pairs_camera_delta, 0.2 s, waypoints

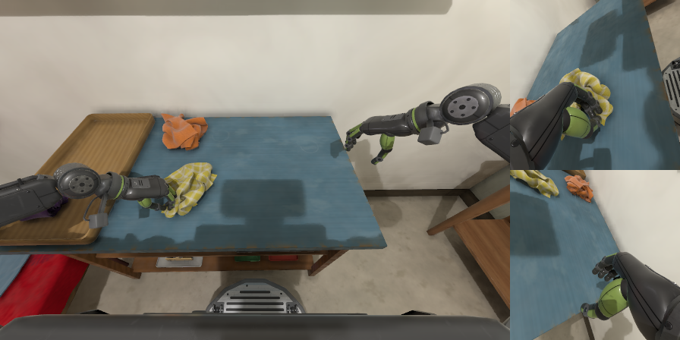R 303 -48 534, 0 62 78, -70 -56 44, 60, tips 15 9 124, 21 84 125, 4 84 125, -13 85 122, -28 86 109. L -273 112 571, 0 62 78, -87 39 -31, 0, tips 15 -43 122, 24 -58 124, 6 -55 123, -10 -43 56, -22 -42 51. Base. Head 0 51. Camera 1291, 0 -62 -78

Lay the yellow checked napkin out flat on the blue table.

R: position x=+0 y=+0 z=+0 rotation rx=+0.0 ry=+0.0 rz=+0.0 grip=+1 thumb thumb_x=+0 thumb_y=+0 thumb_z=+0 index index_x=+0 index_y=+0 index_z=+0 middle middle_x=+0 middle_y=+0 middle_z=+0 ring ring_x=+0 ring_y=+0 ring_z=+0 little little_x=+0 little_y=+0 little_z=+0 | L: position x=+0 y=-4 z=-6 thumb thumb_x=+1 thumb_y=-5 thumb_z=-2 index index_x=-1 index_y=+5 index_z=-2 middle middle_x=+0 middle_y=+2 middle_z=-1 ring ring_x=-1 ring_y=+0 ring_z=+0 little little_x=+0 little_y=+0 little_z=+0 | base forward=+0 left=+0 turn_left=+0.0 | head pan=+0.0 tilt=-0.1
